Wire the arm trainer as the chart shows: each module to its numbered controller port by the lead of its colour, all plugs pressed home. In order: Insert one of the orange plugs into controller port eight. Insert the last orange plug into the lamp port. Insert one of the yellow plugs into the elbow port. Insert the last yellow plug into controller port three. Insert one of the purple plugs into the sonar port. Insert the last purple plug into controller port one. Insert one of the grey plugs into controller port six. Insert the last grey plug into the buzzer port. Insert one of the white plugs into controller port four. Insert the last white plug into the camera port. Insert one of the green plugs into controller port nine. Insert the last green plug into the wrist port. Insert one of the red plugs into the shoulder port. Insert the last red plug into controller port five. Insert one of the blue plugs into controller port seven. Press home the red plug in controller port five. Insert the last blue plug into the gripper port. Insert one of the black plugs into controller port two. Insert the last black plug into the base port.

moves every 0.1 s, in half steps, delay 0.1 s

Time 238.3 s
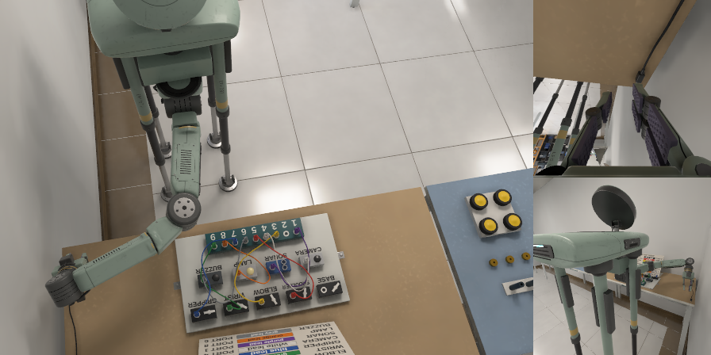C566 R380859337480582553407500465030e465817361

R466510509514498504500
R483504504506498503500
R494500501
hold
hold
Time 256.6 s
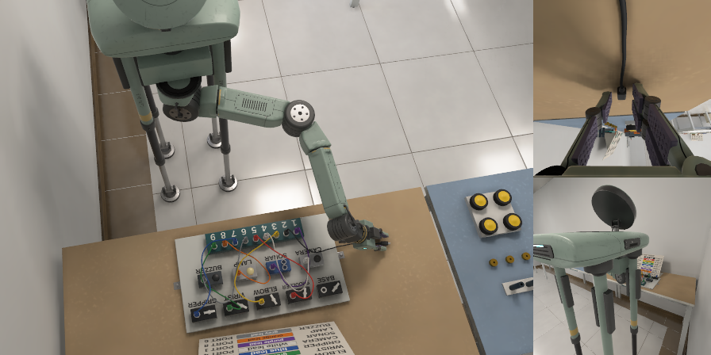C566 R622874357568573504497497600030e548815439

hold
hold
hold
hold
R500502500
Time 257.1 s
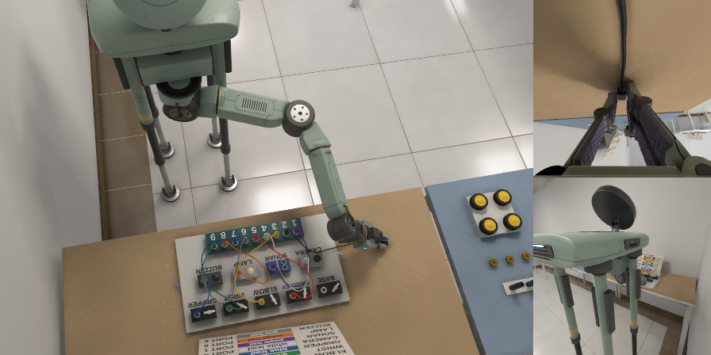C566 R622874357568573504497497600014e548815439

hold
hold
hold
R496480497495496505500
R490456497491490509500
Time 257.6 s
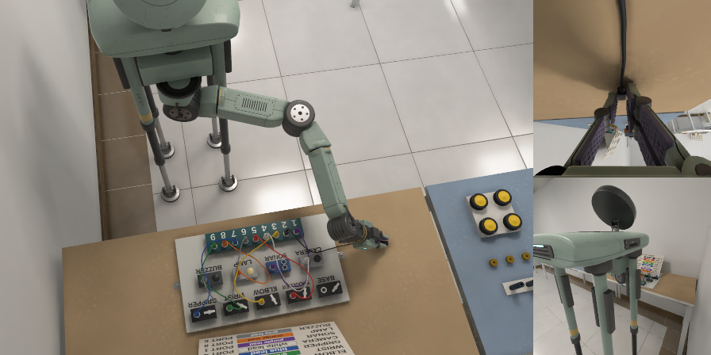C566 R622874357568573504497497600013e548815439

R482436497482482514500
R474432496475476519500e503480508
R469430494468470524500e503488506
R465434493466466527500
R463436493464462529500
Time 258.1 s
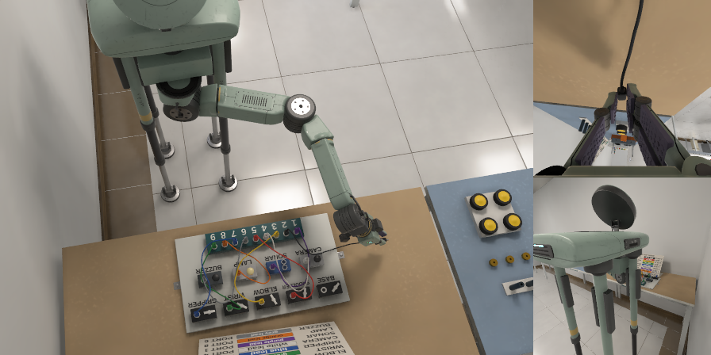C566 R616858356556583500479514597013e549810440

R461436490464462529500
R456442486464462529500
R452452479464464529500
R445462472462464529500
R442472468462464529500
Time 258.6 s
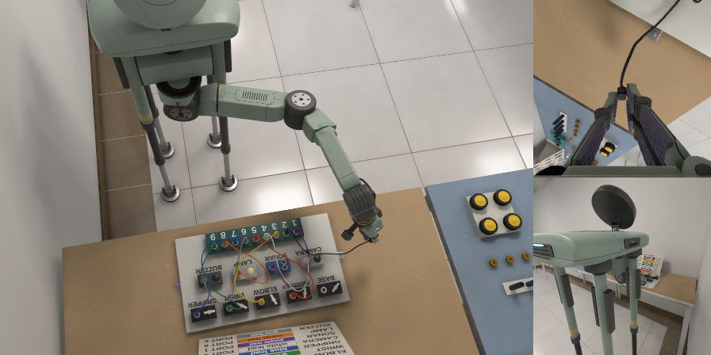C566 R605842353535592486443534575013e549808442

R438480465464464529500
R437482463464464529500
R433484460462462529500
R435486461462464529500
R441496459462466529500
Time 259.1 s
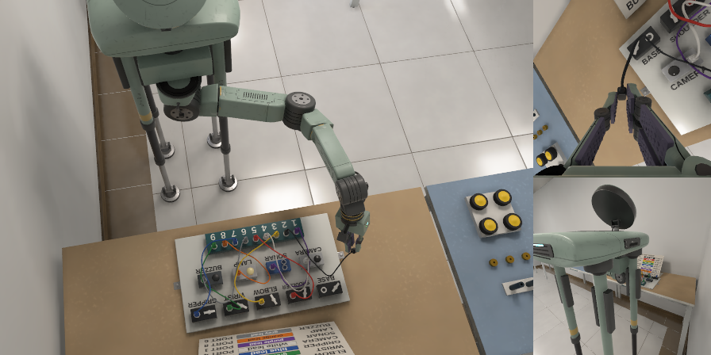C566 R588836343520591462414534537013e549815446

R445506458461464531500
R452522457461464531500e487582506
R458536456464464529500
R468548455468468524500
R476552456475474519500
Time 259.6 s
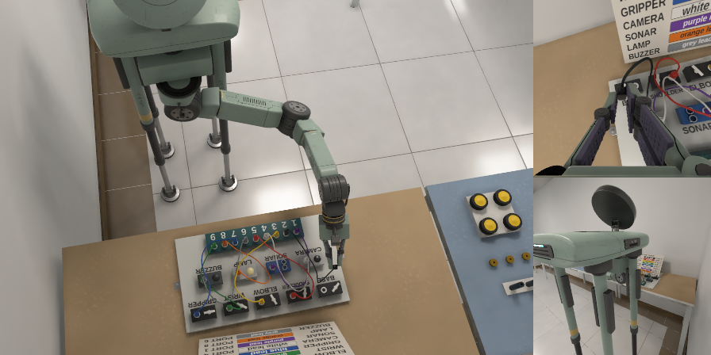C566 R574840332513578438401515497013e546833448

R484552459482484514500
R493542467489490509500
R499526480
R501512492498498502500
R500504498
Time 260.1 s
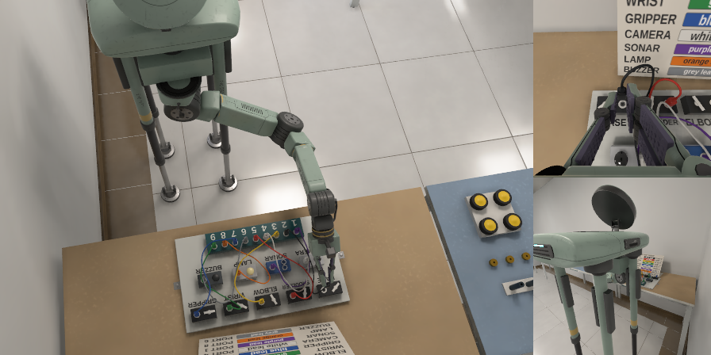C566 R571851323515570430402502481013e542846446

hold
hold
R500524500
R500546500500500502500
R500548500
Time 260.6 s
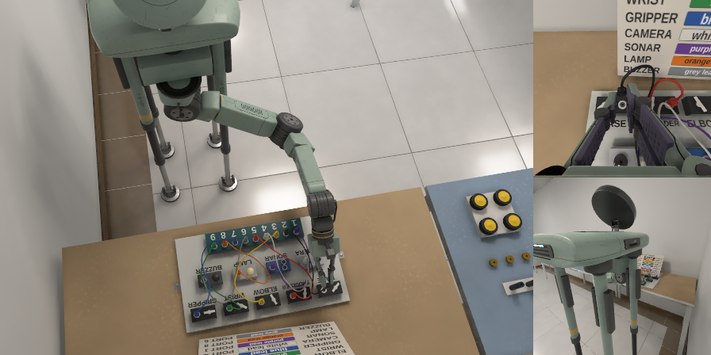C566 R571853322515569429402502481013e542847446

R500534500
R500522500
R500522500
R502520500502500500500
R502520500
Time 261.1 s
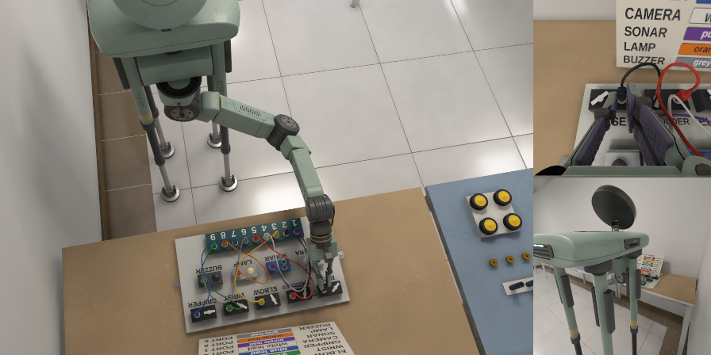C566 R570862322514569429402501481013e539852447

R502524498
R502526498506500501500
R502526498
hold
hold
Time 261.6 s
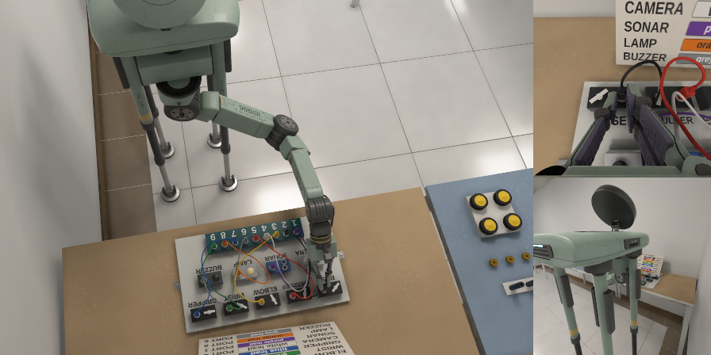C566 R571864322514569429402501482013e539853447

R500508500502500500500
R500500500500500500510
R500498500502500500507
R500498500502500500500
hold
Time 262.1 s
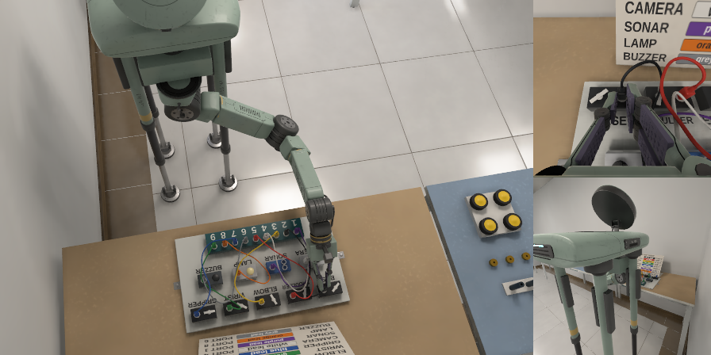C566 R571864322514569429402501482013e539853447

hold
hold
R499496504
R497480518502500500500
R493458533504500501500
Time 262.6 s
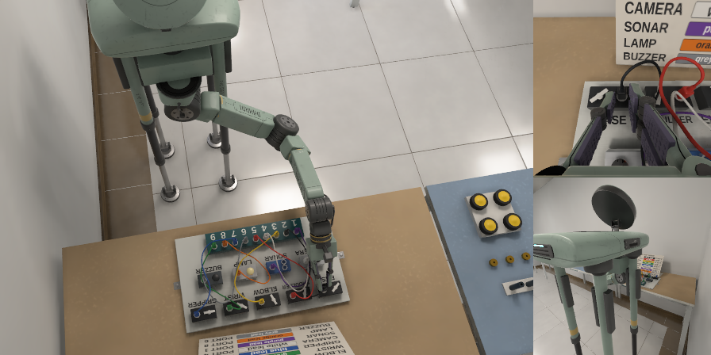C566 R570863323514570429402501482020e539853447

R492438543504504501500
R491428549504508501500
R488420555502514502500
R483422560500520502500
R480432568495528503500
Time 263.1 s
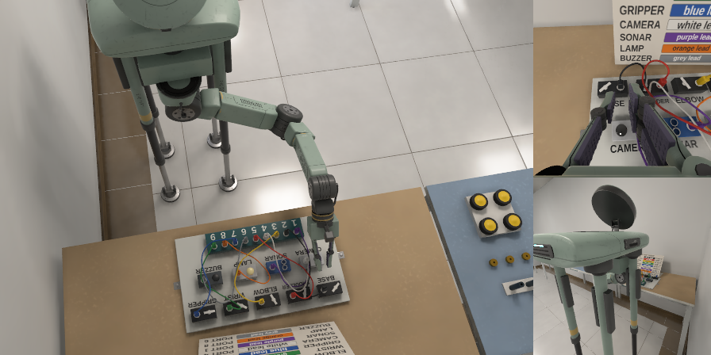C566 R568845336508571430401500489020e542846454

R478450574492534503520
R474468587490536503500
R468480600492536503500
R465488604492536503500
R465492608492538503500
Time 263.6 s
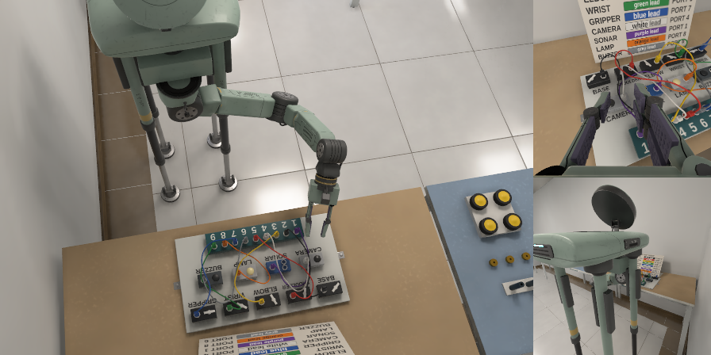C566 R561835358486566426402499518039e540847469

R467492604492536503500e470532542
R470492595492534503500e473528535
R475496577494528503500
R482496558495522503500
R487498537498514502500
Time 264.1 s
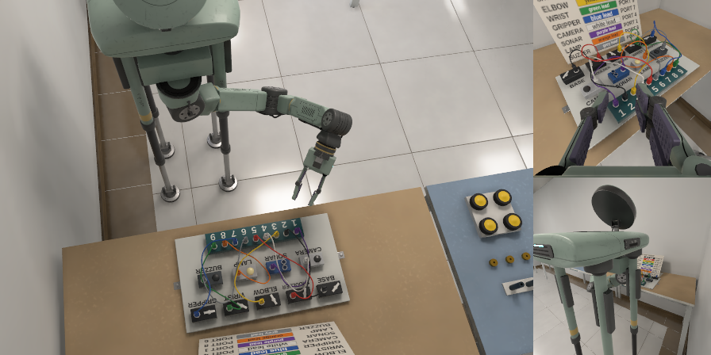C566 R553833382465560428410501544040e532855480

R494498517500508502500
R497500506
R500500500500502500500
hold
R500500500
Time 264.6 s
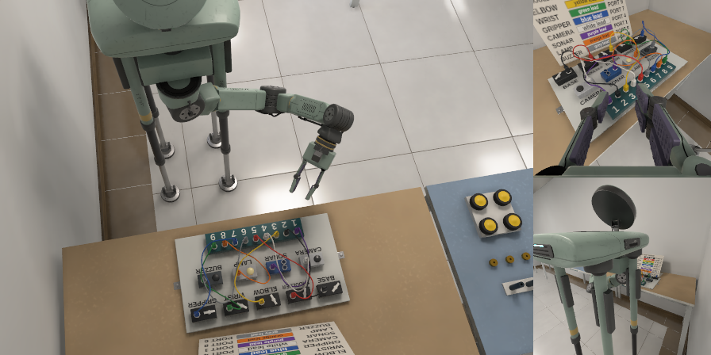C566 R552833386461559429413500549040e531855482

hold
hold
hold
hold
hold
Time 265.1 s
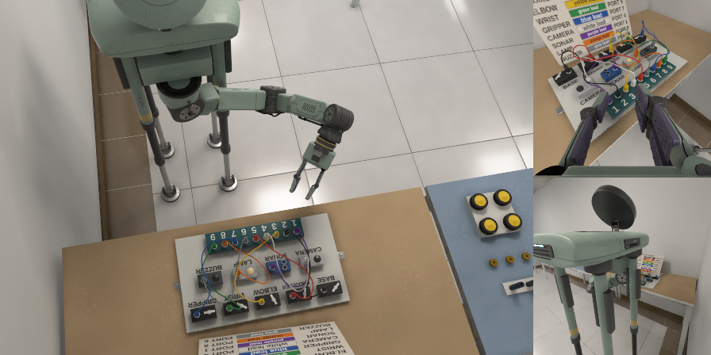C566 R552833386461559429413500549040e531855482

done
